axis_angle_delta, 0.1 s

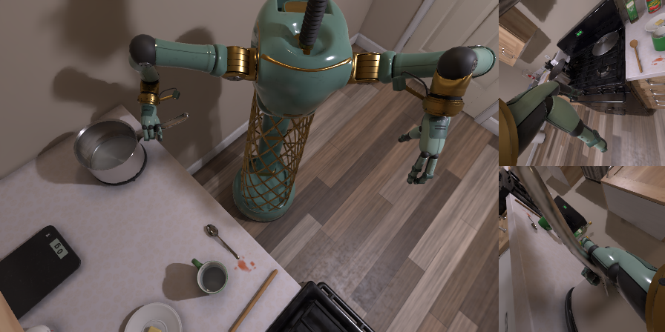R 199 -443 86, 50 -1 -87, 87 -4 50, 0, tips 51 83 65, 17 29 62, 5 31 64. L 382 192 354, 0 0 -100, -100 0 0, 81, tips 13 10 103, 18 -89 104, 3 -89 105. Camera 662 -174 875, -44 4 -90, 0 100 5

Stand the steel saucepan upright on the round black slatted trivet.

right position: 0.1 0.0 -0.1; rotation: -0.99 -0.04 0.09 0.8; thumb: 0.3 -0.3 0.2; index: 0.2 3.8 2.6; middle: -0.1 3.8 2.9
left position: 0.1 0.0 0.0; rotation: 0.79 0.56 0.25 0.1
